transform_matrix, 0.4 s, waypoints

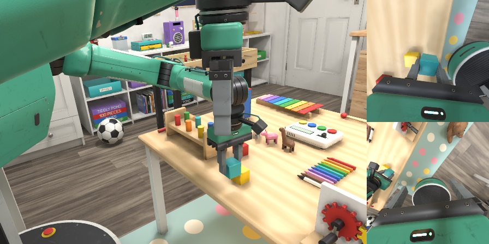R 579 -53 332, 0 0 -100, 0 -100 0, 110. L 576 202 75, 0 0 -100, -77 -64 0, 39. Camera 600 -426 469, -21 90 -38, 98 19 -7
right matrix: 1.000 0.000 -0.001 0.579 0.000 -1.000 0.002 -0.053 -0.001 -0.002 -1.000 0.332; gripper: 0.110
left matrix: 0.642 -0.767 0.005 0.576 -0.767 -0.642 0.000 0.202 0.003 -0.004 -1.000 0.075; gripper: 0.039

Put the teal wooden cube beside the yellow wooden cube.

right matrix: 1.000 0.000 0.000 0.579 0.000 -1.000 0.001 -0.053 0.000 -0.001 -1.000 0.332
left matrix: 0.699 -0.715 0.003 0.569 -0.715 -0.699 0.000 0.274 0.002 -0.002 -1.000 0.074; gripper: 0.029
